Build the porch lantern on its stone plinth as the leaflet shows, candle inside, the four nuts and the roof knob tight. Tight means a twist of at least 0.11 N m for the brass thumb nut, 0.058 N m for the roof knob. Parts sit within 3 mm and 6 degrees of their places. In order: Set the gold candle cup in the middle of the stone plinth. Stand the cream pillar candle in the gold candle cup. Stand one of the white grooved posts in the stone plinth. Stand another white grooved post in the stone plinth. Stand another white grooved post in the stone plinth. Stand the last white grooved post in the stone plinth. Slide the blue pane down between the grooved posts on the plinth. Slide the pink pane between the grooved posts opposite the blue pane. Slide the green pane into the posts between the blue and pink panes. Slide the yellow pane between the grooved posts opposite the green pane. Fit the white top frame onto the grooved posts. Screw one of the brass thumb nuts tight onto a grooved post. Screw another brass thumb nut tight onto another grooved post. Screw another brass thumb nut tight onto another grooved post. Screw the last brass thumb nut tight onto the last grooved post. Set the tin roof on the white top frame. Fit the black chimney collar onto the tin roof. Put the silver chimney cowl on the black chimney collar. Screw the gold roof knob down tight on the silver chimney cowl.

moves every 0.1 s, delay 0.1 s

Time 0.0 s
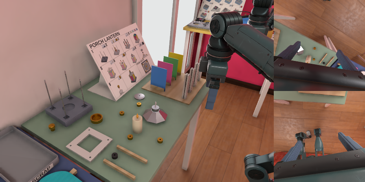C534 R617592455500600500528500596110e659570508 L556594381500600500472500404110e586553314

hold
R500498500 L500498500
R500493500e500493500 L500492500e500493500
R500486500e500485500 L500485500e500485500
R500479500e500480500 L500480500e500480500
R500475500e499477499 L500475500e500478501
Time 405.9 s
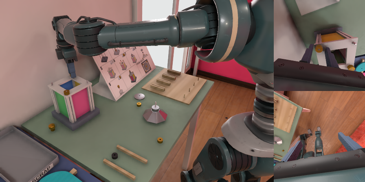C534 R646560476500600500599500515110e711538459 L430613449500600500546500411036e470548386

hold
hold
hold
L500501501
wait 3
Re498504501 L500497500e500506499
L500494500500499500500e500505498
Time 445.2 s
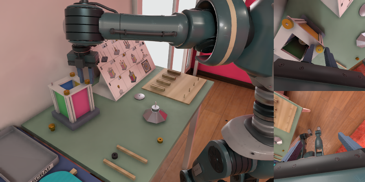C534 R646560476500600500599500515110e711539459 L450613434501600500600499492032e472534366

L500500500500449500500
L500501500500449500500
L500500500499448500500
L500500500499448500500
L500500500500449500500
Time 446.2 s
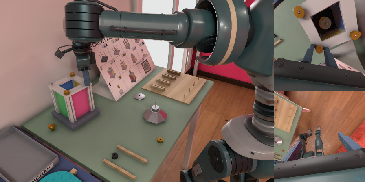C534 R646560476500600500599500515110e711539459 L449613434501600500469500595032e472533367

L500500500500449500500
L500500500500451500500
L500500500500460500500
L500500500500471500500
L500500500500484500500
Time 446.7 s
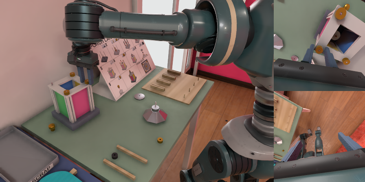C534 R646560476500600500599500515110e711539460 L449613434500600500407500538032e472533367

hold
hold
L500500500499501500480
hold
L500500500500500500500
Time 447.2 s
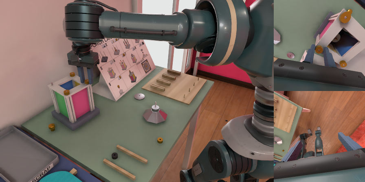C534 R646560476500600500599500515110e711539460 L449613434500600500405500530022e472533367

hold
L500500500500502500500
L500500500500510500500
L500500500500519500500
L500501500501531500500
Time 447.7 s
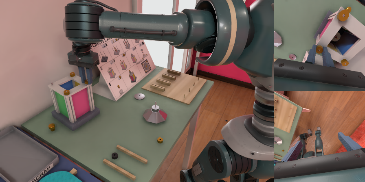C534 R645560476500600500599500515110e711539460 L449613434500600500408500540020e472533367

L500501500501540500500
L500501500500544500500
L500501500500545500500
L500500500500544500500
L500500499500544500500
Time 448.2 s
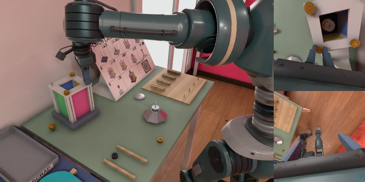C534 R646560476500600500599500515110e711539460 L449613434501600500463500593020e472533367

L500500499500545500500e500503498
L500500499500544500500
L500500499500545500500
L500500499500545500500
L500500499500545500500
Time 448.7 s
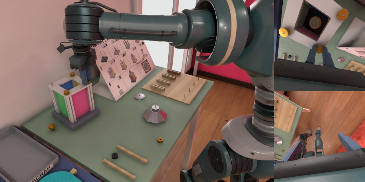C534 R646560476500600500599500515110e711539460 L449613434500600500546500589020e472534367

L500500499500545500500
L500500499500544500500
L500500499500544500500
L500500498500545499500
L499500498500545499500
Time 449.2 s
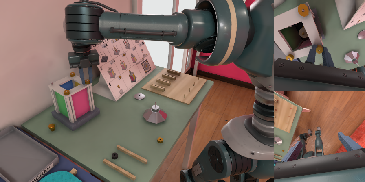C534 R646560476500600500599500515110e711539460 L450613434500600500597500523020e472534367

L499500498500544500500
L499500499500544500500
L499500499500545500500
L499500499500545500500e500503498
L499500499500545500500
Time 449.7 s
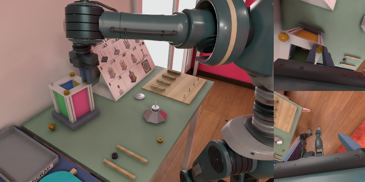C534 R646560476500600500599500515110e711539460 L450613434500600500581500441020e472534367

L499500499500544500500
L499500499500544500500
L499500499500545500500
L499500499500545500500
L499500499500544500500
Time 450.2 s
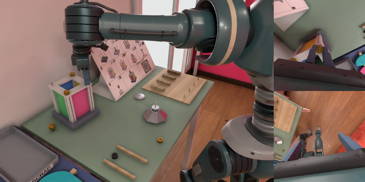C534 R646560476500600500599500515110e711539460 L450613434500600500508500400020e472534366

L499500499500545500500
L498500499500544500500
L498500500500544500500
L499500500500543500500
L499500500500536500500
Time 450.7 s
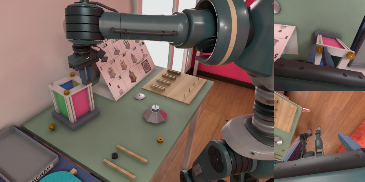C534 R646560476500600500599500515110e711539459 L449613434500600500430500428020e472534366

L499500500500525500500
L499500500500513500500
L499500500500504500500
hold
hold
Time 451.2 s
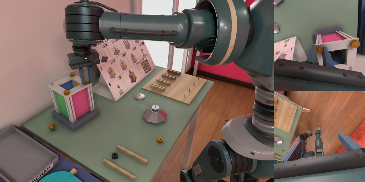C534 R646560476500600500599500515110e711539459 L449613434500600500411500454020e472534366

L499500500500500500515
L499500500500500500512
hold
hold
L501500501500494500500
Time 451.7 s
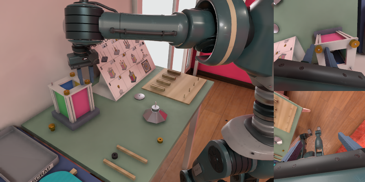C534 R645560476500600500599500515110e711539459 L449613434500600500411500454032e472534366

L500500500500483500500
L500500500500471500500e500503498
L500499500500459500500
L500500500500452500500
L500500499500448500500
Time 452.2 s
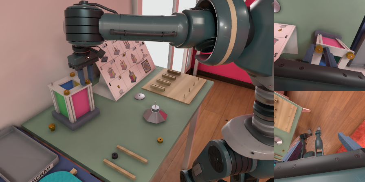C534 R645560476500600500599500515110e711539459 L449613434500600500446500416032e472535366

L500500500500449500500
L500500500500450500500
L500500500500449500500
L501500500500449500500
L501500500500449500500
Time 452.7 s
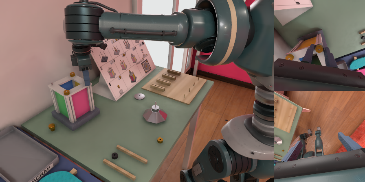C534 R646560476500600500599500515110e711539459 L449613433500600500540500408032e472534366

L500500500500449500500
L499500500500449500500e500503498
L500500500500448500500
L500500501500449500500
L500501500500449500500
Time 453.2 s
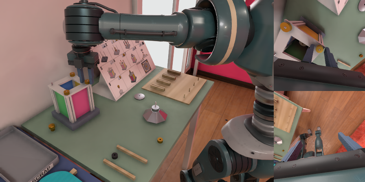C534 R645560476500600500599500515110e711539459 L449613434501600500599499483032e472534366

L500500500500449500500
L500500500500449500500
L500500500499449500500
L500500500499449500500
L500500500500450500500
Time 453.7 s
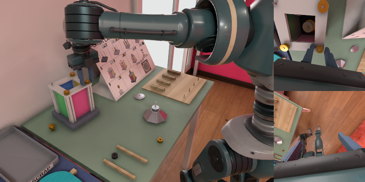C534 R646560476500600500599500515110e711539459 L449613434501600500569500572032e472534367

L500500500500449500500
L500500500500449500500
L500500500500449500500e500503499
L500499500500449500500
L500499500499449500500
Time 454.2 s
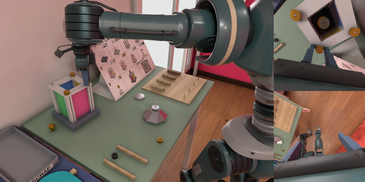C534 R646561476500600500599500515110e711539459 L449613434501600500478500598032e472534366

L500500500499449500500
L500501500500449500500
L500500500500455500500
L500500500500465500500
L500500500500478500500
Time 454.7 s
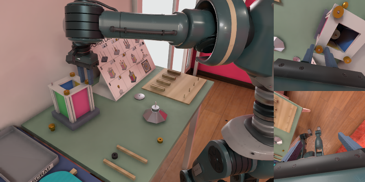C534 R646560476500600500599500515110e711539460 L449613434500600500409500542032e472533367

L500500500500491500500
hold
hold
L500500500500501500480
hold
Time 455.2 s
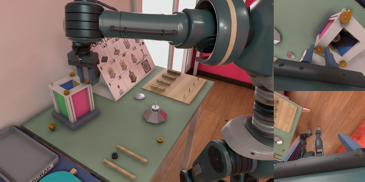C534 R646560476500600500599500515110e711539460 L449613434500600500404500529032e472533367

hold
hold
L500500500
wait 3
L500500500500507500500
L500500500500516500500
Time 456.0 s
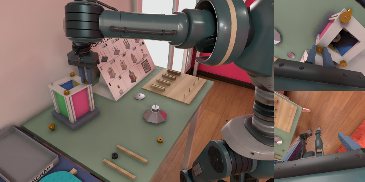C534 R646560476500600500599500515110e711539460 L449613434500600500405500530020e472533367

L500500500500526500500
L500500500500533500500
L500500500500535500500
L500500500500535500500
L500500500500535500500
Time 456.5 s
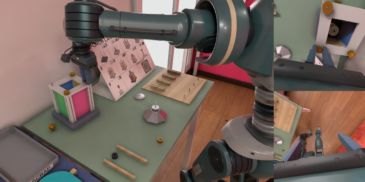C534 R645560476500600500599500515110e711539460 L449613434500600500431500573020e472533367

L500500500500536500500
L500500500500536500500e500503498
L500500500500536500500
L500500500500536500500
L500500500500536500500
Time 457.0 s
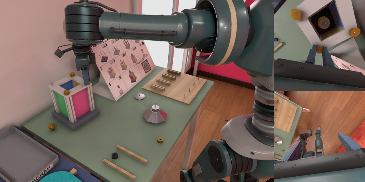C534 R645560476500600500599500515110e711539459 L449613434500600500493500600020e472534367

L500500500501535500500
L500500500501536500500
L500500499500536500500
L500500499500536500500
L500500499500535500500
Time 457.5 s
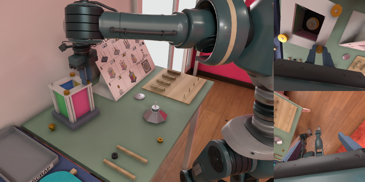C534 R646560476500600500599500515110e711539459 L449613434500600500559500581020e472534367

L500500499500535500500
L500500499500536500500
L500500499500536500500
L499500499500536500500
L499500499500535500500
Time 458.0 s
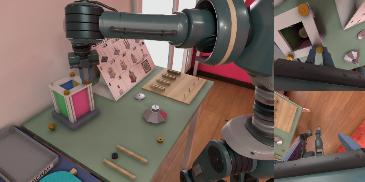C534 R646560476500600500599500515110e711539459 L450613434500600500597500525020e472534367

L499500499500535500500e500503498
L500500499500535500500
L499500499500529500500
L499500499500520500500
L499500499500510500500
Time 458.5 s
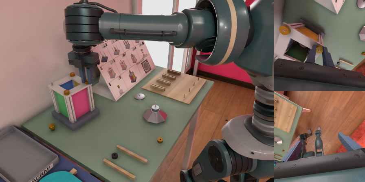C534 R645560476500600500599500515110e711539459 L450613434500600500593500463020e472534366

L499500499500503500500
hold
hold
L499500499500510500500
L499500499500519500500
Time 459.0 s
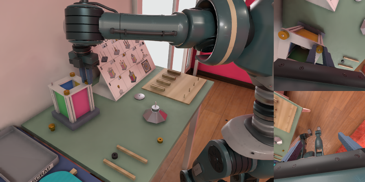C534 R646560476500600500599500515110e711539459 L450613434500600500589500454020e472534366

L499500499500522500500
L499500499500523500500
L499500499500523500500
L499500499500522500500
L499500500500514500500
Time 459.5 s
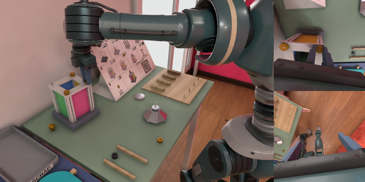C534 R646560476500600500599500515110e711539459 L449613434501600500564500423020e472534366

L500500500
hold
hold
L500500500500508500500
L501500500500515500500
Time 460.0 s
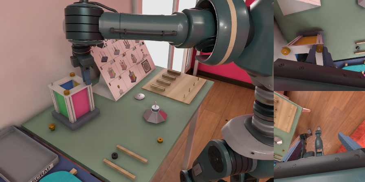C534 R645560476500600500599500515110e711539459 L449613434501600500554500416020e472534366

L501500500500517500500
L500500500500516500500
L500500500500511500500
hold
hold
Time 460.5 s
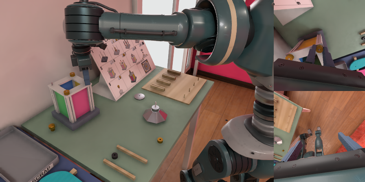C534 R646560476500600500599500515110e711539459 L449613434500600500531500405021e472534366

L500500500500500500515
hold
hold
hold
hold
